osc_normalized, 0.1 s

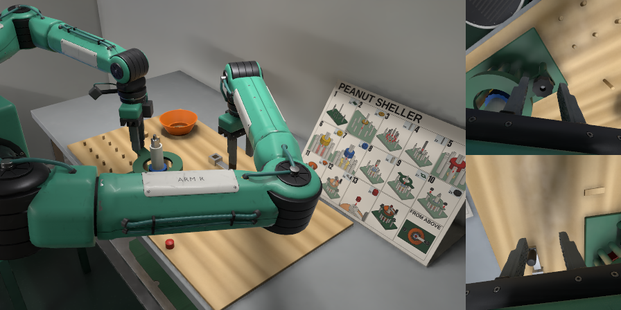R 631 -190 131, 0 0 -100, -99 14 0, 45. L 505 61 127, 0 0 -100, 78 62 0, 42. Camera -71 -777 723, 63 55 -54, 66 -75 1

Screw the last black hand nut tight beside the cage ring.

[0.000, 0.000, 0.000, 0.000, 0.000, 0.000, 0.17, 0.000, 0.000, 0.000, 0.000, 0.000, 0.153, 0.23]
